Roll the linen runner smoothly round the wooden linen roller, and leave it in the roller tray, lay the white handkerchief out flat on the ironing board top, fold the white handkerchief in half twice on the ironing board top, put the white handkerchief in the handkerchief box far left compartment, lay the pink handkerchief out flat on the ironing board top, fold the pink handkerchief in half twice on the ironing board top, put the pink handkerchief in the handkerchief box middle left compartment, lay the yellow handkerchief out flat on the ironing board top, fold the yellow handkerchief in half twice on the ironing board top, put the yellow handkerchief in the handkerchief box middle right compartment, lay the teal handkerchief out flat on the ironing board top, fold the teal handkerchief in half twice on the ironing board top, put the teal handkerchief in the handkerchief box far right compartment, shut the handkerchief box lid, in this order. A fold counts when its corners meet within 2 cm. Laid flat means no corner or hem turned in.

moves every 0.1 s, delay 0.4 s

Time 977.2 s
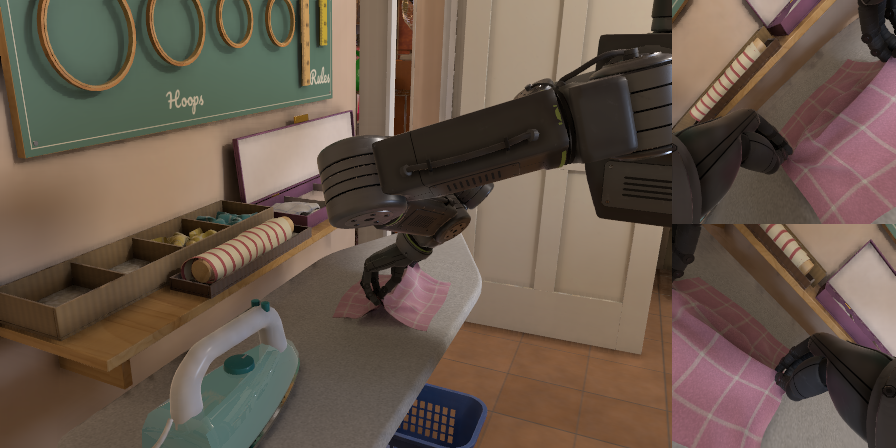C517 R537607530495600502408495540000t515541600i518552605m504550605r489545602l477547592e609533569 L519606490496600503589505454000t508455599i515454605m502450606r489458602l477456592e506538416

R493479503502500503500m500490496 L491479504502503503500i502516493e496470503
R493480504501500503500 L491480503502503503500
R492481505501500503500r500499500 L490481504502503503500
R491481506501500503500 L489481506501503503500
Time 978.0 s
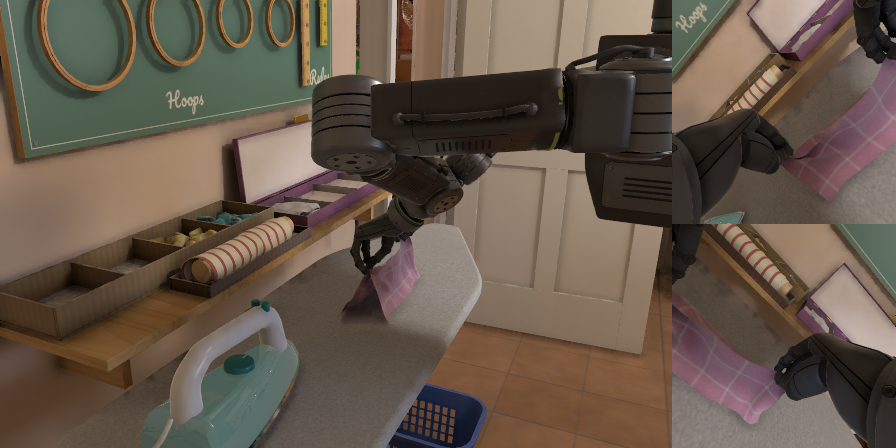C517 R532594533489599504409488540000t516541600i519552606m503550606r489545602l477546592e610527571 L514593493490599506586512450000t509455599i515455605m502450607r489459602l477457592e503521419

R490489505501500503500 L488489506e500490498
L493493504501502501500
L498498501501501501500
R500499500
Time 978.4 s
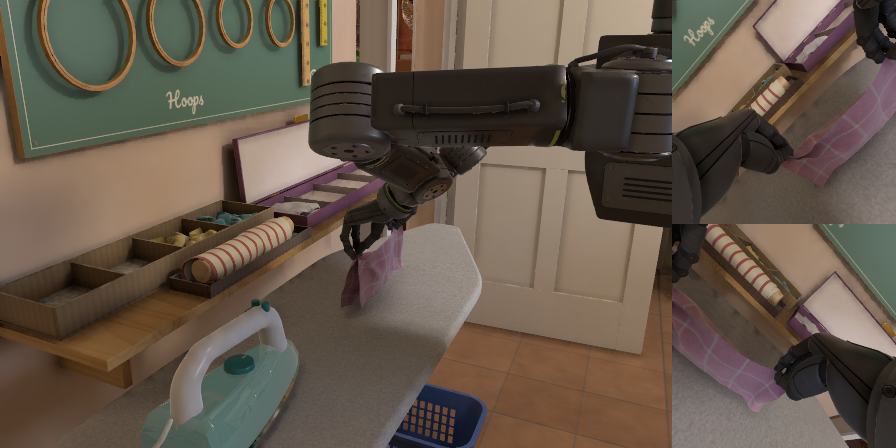C517 R529588535486599506410485540000t516541600i519552606m503550606r489544602l477546592e610524571 L509587495487599508584515447000t509455599i515455605m502450607r489459602l477457592e503518417

hold
hold
hold
hold
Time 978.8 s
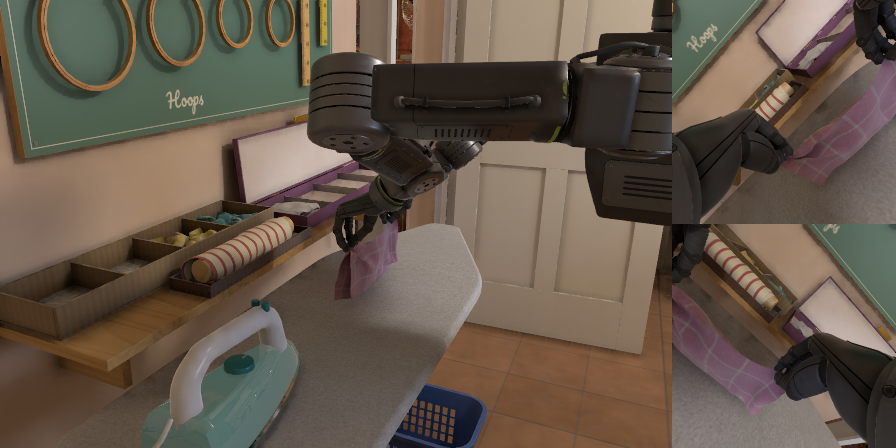C517 R526586536484599507410483540000t516541600i519552606m503550606r489544602l477546592e610523571 L506585497486599509582517446000t509455599i515455605m502450607r489459602l477457592e503515416

hold
hold
hold
hold
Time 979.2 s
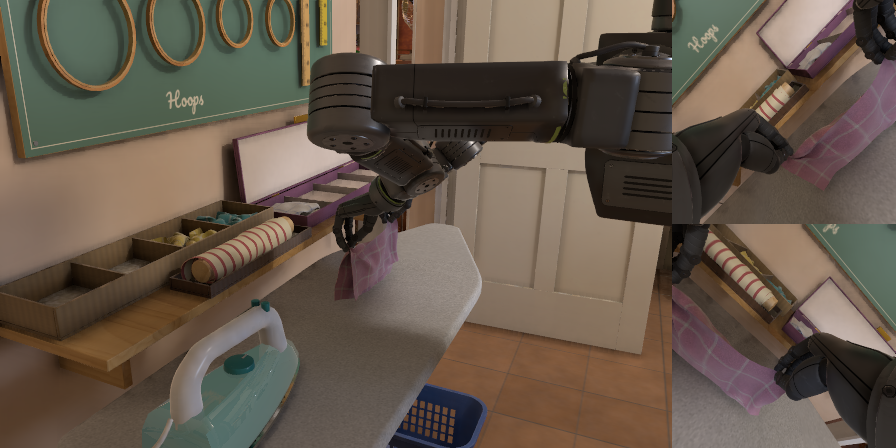C517 R526586536484598507410483540000t516541600i519552606m503550606r489544602l477546592e610523571 L506585497486599510582517446000t509455599i515455605m502450607r489459602l477457592e503515416

hold
hold
hold
hold
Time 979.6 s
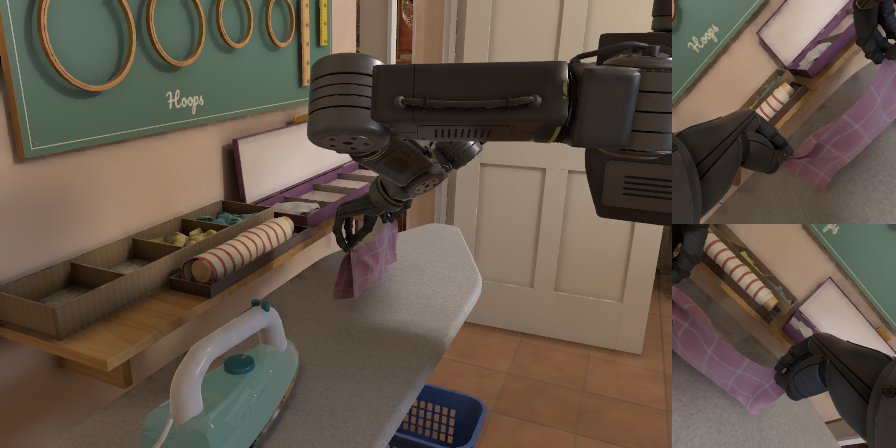C517 R526586536484598507410483540000t516541600i519552606m503550606r489544602l477546592e610523571 L506585497486599510582517446000t509455599i515455605m502450607r489459602l477457592e503515416

hold
R494501494 L491501496
R488501489500499501500 L482501493500501501500
R484501485 L476501490
R484501484501498502500e480501493 L476502488501502502500
R486501485 L481502488e498498482
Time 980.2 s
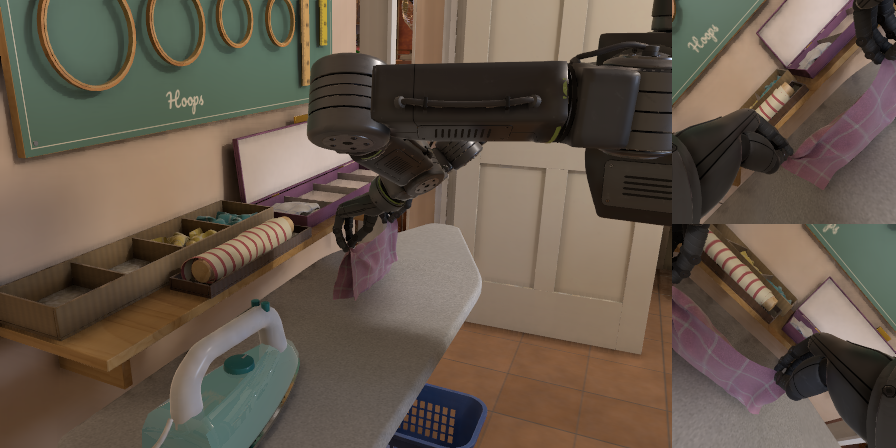C517 R526586536484598507410483540000t516541600i519552606m503550606r489544602l477546592e610523571 L506585497486599510582517446000t509455599i515455605m502450607r489459602l477457592e503515416

R489501487501498502500 L485503488502502502500e499499484
R493500490501498502500 L490503490501502502500
R496502493 L494504492501502502500
R501504494501499502500 L500505494501502502500
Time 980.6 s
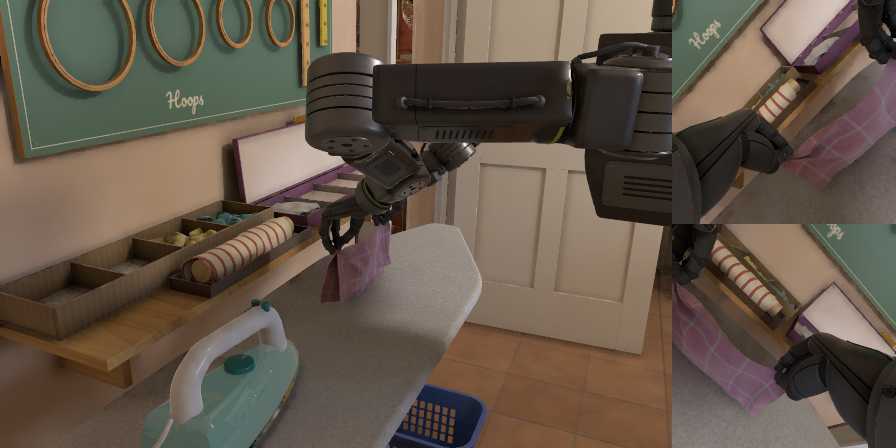C517 R522586532483598507410482539000t516541600i519552606m503550606r489544602l477546592e605524569 L499585494485598510581518445000t509455599i515455605m502450607r489459602l477457592e502515412

R506506494501499503500 L505506494502502502500
R511509492501499503500 L511509493502502503500
R515511491501500503500i497480492 L515511492502501503500
R517512489501500504500 L517512491502501503500
